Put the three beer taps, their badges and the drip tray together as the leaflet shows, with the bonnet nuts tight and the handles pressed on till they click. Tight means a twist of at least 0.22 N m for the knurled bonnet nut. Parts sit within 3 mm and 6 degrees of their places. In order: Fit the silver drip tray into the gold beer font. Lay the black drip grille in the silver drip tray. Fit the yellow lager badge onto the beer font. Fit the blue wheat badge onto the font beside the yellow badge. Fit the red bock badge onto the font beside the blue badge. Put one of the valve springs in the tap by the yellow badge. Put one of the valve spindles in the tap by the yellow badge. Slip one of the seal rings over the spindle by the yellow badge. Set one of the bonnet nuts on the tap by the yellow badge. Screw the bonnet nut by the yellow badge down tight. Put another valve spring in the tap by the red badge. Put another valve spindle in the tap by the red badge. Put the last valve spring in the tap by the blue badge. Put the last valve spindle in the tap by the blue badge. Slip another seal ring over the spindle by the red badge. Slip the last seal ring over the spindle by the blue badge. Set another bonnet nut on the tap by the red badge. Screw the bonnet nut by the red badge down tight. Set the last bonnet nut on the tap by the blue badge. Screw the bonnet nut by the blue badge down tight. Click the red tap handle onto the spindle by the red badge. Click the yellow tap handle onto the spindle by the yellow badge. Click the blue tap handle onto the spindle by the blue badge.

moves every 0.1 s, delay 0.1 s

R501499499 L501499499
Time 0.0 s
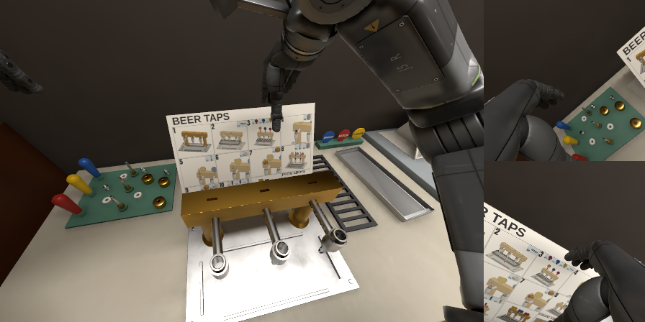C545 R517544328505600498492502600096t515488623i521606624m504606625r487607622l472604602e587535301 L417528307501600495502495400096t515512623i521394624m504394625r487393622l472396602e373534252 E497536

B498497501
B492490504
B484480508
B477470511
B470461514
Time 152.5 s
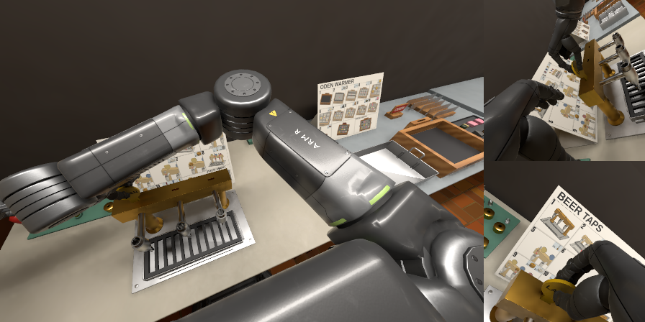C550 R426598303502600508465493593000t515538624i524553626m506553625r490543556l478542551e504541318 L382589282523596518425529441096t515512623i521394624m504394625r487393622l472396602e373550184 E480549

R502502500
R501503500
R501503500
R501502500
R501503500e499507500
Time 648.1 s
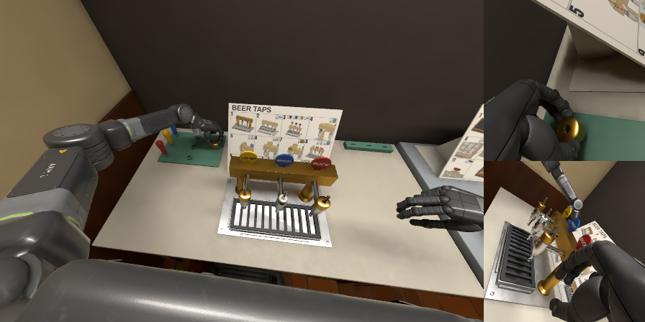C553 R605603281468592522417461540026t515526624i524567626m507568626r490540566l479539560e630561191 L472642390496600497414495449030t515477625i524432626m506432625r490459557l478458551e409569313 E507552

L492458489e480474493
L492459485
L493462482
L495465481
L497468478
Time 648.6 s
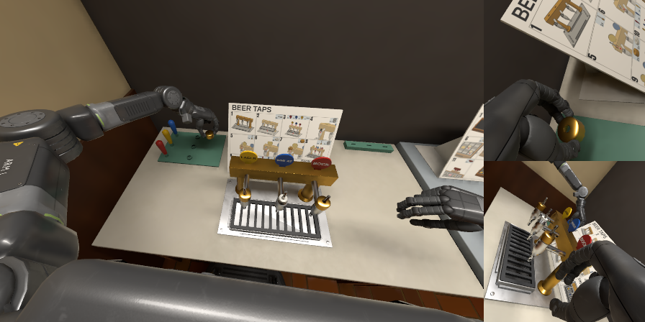C553 R605603281468592522417461540026t515526624i524567626m507568626r490540566l479539560e630561191 L469622384496600497414495449030t515477625i524432626m506432625r490458556l478458551e399558309 E507552

L500468475
L501470470
L502472467e483482484
L502473464
L503474464
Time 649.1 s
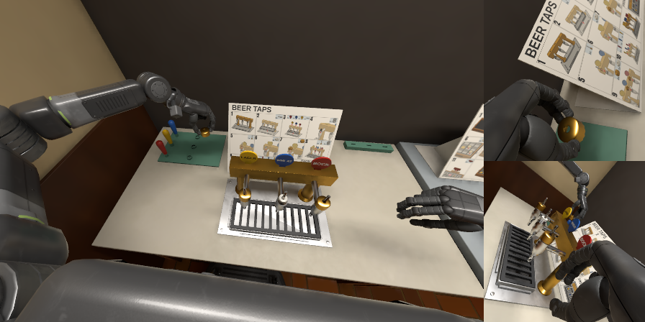C553 R605603281468592522417461540026t515526624i524567626m507568626r490540566l479539560e630561191 L469608371496600497414495449029t515477625i524432626m506432625r490458556l478458551e390550302 E507552

L504477465
L505478467
L507479467499499500500
L509479466499498500500
L513479465499498500500
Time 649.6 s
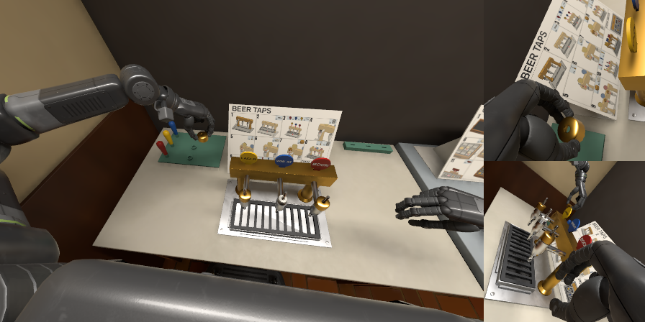C553 R605604281468592522417461540026t515526624i524567626m507568626r490540566l479539560e630561192 L471597354496600497414495449029t515477625i524433626m506432625r490458556l478458551e383546295 E507552

L516479464500498500500
L519481464500498500500
L521483463499497500500e503486502
L522485465
L523488468499497500500t502488497i498506498m500506498r500499500
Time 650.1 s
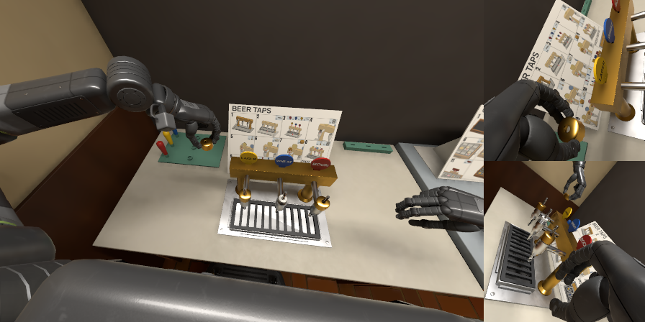C553 R605604281468592522417461540026t515526624i524567626m507568626r490540566l479539560e630561192 L478588338496600497416495446029t515477625i524433626m506432625r490458556l478458551e383541293 E507552

L526492472500496500500
L528498474500493500500
L530500476500491500500
L532500476499490499500
L534500476499489499500
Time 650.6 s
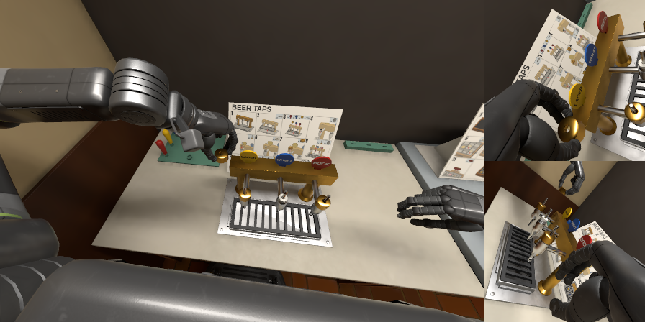C553 R605602281468592522417461540026t515526624i524567626m507568626r490540566l479539560e630561191 L492583321496600497422495438029t516477624i523432625m506433625r490457556l478458551e392533301 E507552

L536500477500488500500e553476529
L537499479500488500500
L537500481500488500500
L538501483500486499500t500488498
L538504485500484500500
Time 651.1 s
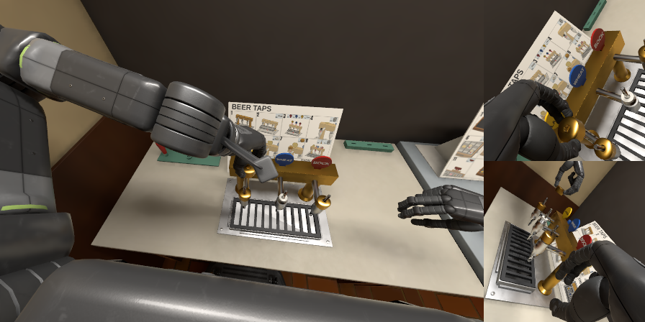C553 R605602281468592522417461540026t515526624i524567626m507568626r490540566l479539560e629561191 L509583310497600496436495424029t516477624i523432625m506433625r490457556l478458551e418523314 E507552

L537506487500482500500
L535508488500482500500
L529511491500484499500
L522513494500487499500
L515514497500490500500
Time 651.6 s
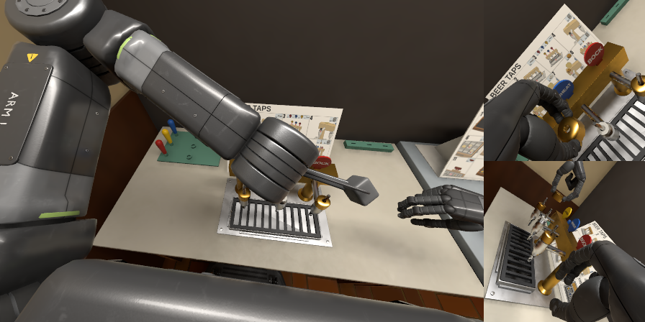C553 R604602281468592522417461540026t515526624i524567626m507568626r490540566l479539560e629561191 L525586303498600495460495409030t516477625i523432625m506433625r490457556l478458551e450518318 E507552

L509512499500492500500e525502498
L504507500
hold
hold
hold
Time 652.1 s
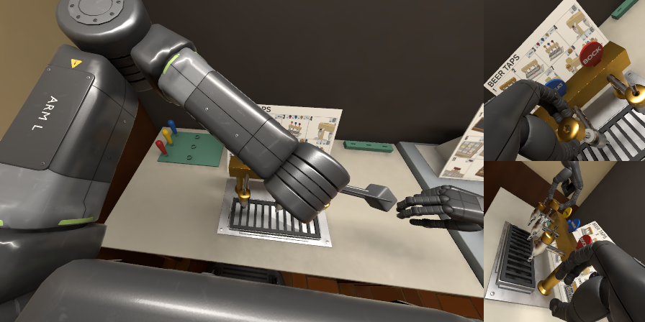C553 R604603281468592522417461540026t515526624i524567626m507568626r490540566l479539560e629561191 L530592302499600495470495405030t516477625i523432625m506433625r490457556l478458551e460520317 E507552

Lt499488497
L499500501
L499501501
L500503501
L500503501
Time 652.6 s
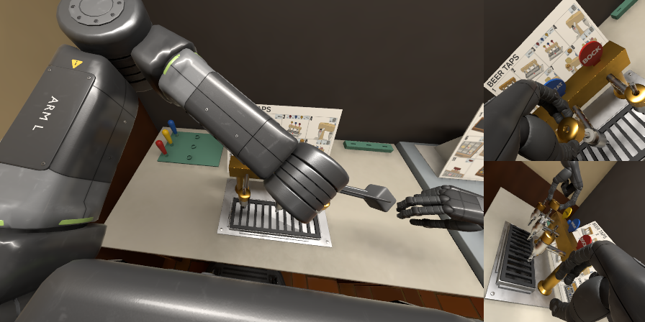C553 R604603281468592522417461540026t515526624i524567626m507568626r490540566l479539560e629561191 L530592302499600495470495405029t514477624i523433625m506432625r490457556l478458551e460520317 E507552

L500504502
L499504502
L499505501
L499505501
L499505501t502488497i500505499
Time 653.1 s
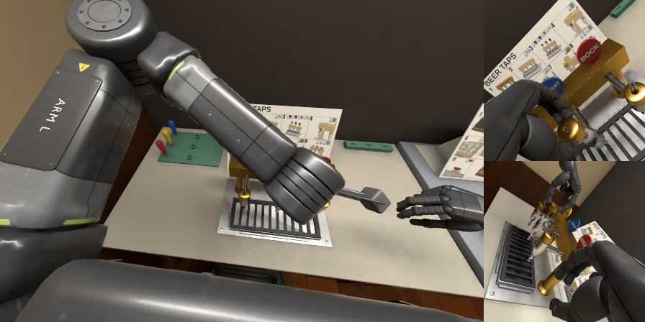C553 R604602281468592522417461540026t515526624i524567626m507568626r490540566l479539560e629561191 L530595302499600495470495405029t514477624i523433625m506432625r490457556l478458551e461522318 E507552

L499505501
L499505501
L499505501
L499506501
L499506501
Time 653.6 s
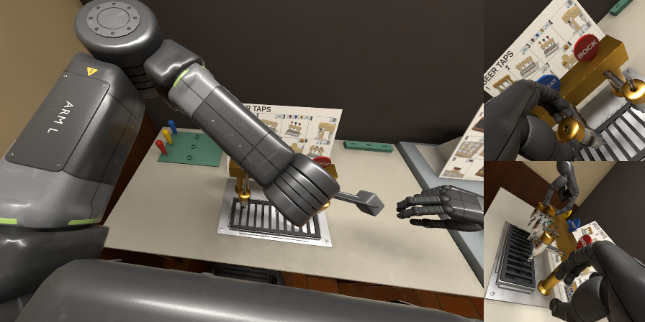C553 R604602281468592522417461540026t515526624i524567626m507568626r490540566l479539560e629561191 L530598303499600495470495405029t515477624i524432625m506432625r490457556l478458551e462523318 E507552

L499505501
L499505501e503510503
L499505500e502515504
L499505500
L499506501e502512503
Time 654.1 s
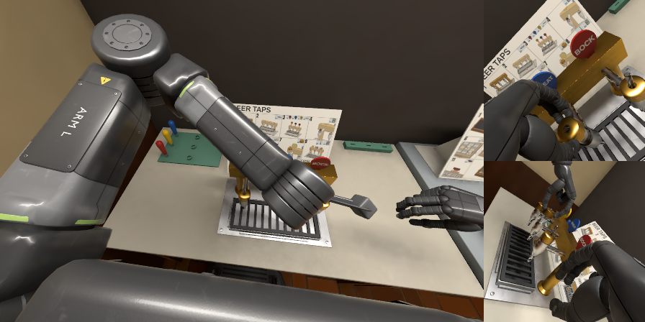C553 R604603281468592522417461540026t515526624i524567626m507568626r490540566l479539560e629560191 L530601303499600495470495405029t515477624i524432625m506432625r490457556l478458551e463527320 E507552

L499504501
L499506501
L499506500e503512502
L499505500
L499505500
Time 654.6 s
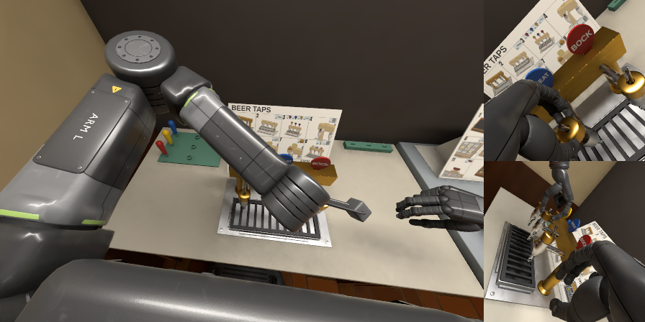C553 R604603281468592522417461540026t515526624i524567626m507568626r490540566l479539560e629561191 L530604303499600495470495405029t515477624i524432625m506432625r490457556l478458551e463532321 E507552

L498504501e501507501
L498504500e501511502
L499503501
L499501501
L499501501
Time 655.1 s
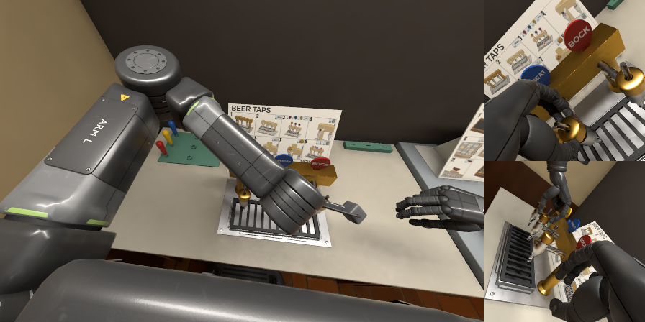C553 R604603281468592522417461540026t515526624i524567626m507568626r490540566l479539560e629561192 L530607303499600495470495405029t516477624i524433625m506433625r490457556l478458551e463537322 E507552

R499499501 L499499501
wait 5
L499500501500501500500
L499500501500505500500
L499500501500509500500
L499500501500515500500
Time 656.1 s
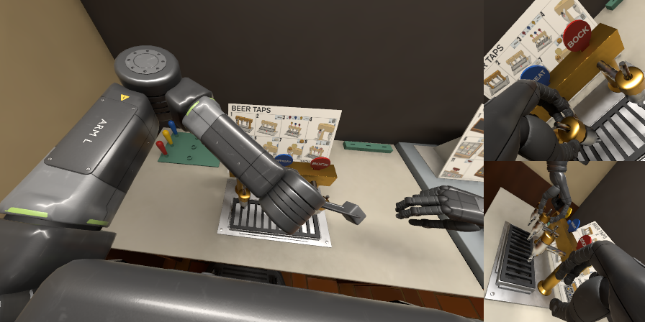C553 R604603281468592522417461540026t515526624i524567626m507568626r490540566l479539560e629561192 L530607303499600495468495405029t516477624i524433625m506433625r490457556l478458551e462537322 E507552

L499501501500518500500
L499500501499520500500
L499500501499520500500
L499500501500520500500
L499500501500520499500
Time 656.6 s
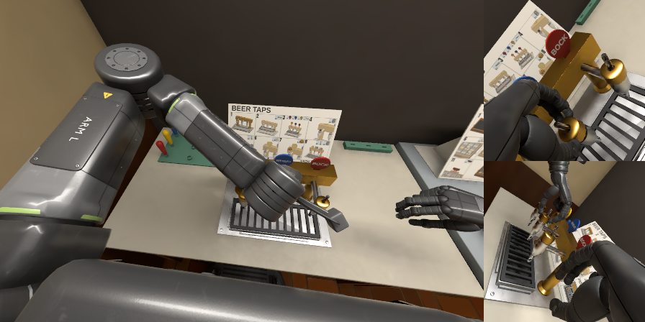C553 R604603281468592522417461540026t515526624i524567626m507568626r490540566l479539560e629561192 L532607303497600495442495419029t516477624i524432625m506433625r490457556l478458551e454537323 E507552

L500500501500520499500
L500500501499520500500t500488498i499506499m500504499
L500500501500520500500
L499501501500520500500
L499500501500520500500
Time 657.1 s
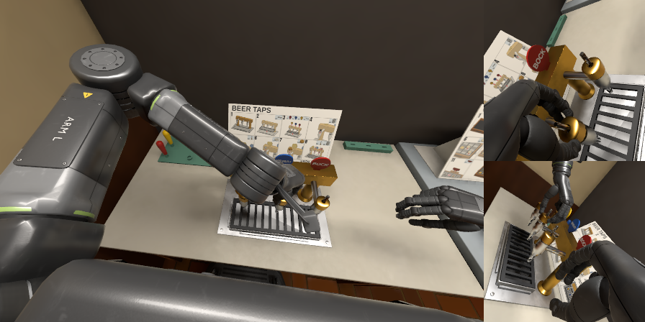C553 R604603281468592522417461540026t515526624i524567626m507568626r490540566l479539560e629561192 L533607302496600497418495443029t516477624i524433625m506433625r490457556l478458551e444537324 E507552

L499500501499520500500
L499500501499520500500
L499500501500520499500
L499500500500520499500
L499500501500520500500
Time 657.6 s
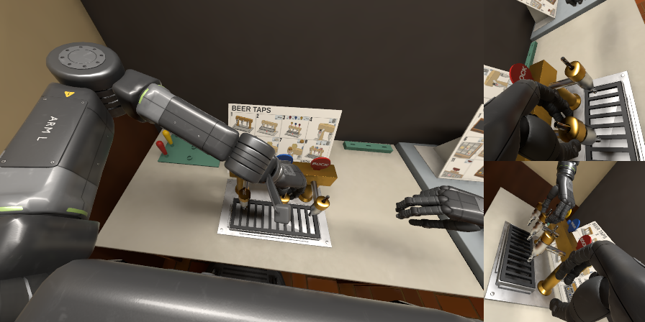C553 R604603281468592522417461540026t515526624i524567626m507568626r490540566l479539560e629561192 L534607301495600498403495474029t516477624i524432625m506433625r490457556l478458551e437536323 E507552

L499501501500520500500
L500500500500520500500
L499500500500520500500
L499500501500521500500
L499500501500520500500
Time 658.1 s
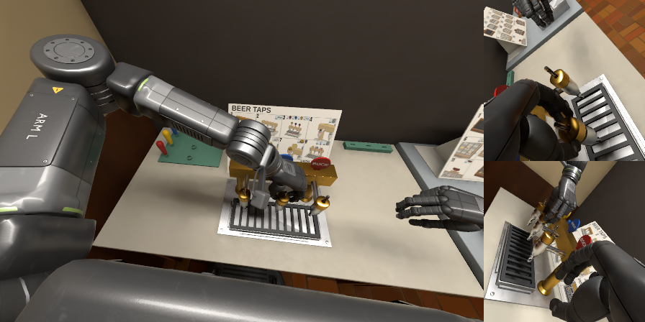C553 R604603281468592522417461540026t515526624i524567626m507568626r490540566l479539560e629561192 L535607300495600500400495508029t516477624i524432626m506433625r490457556l478458551e435533322 E507552

L499500501500520500500t499488497
L499500500500520500500
L499501500500521500500
L499500501500521500500
L499500501500521500500
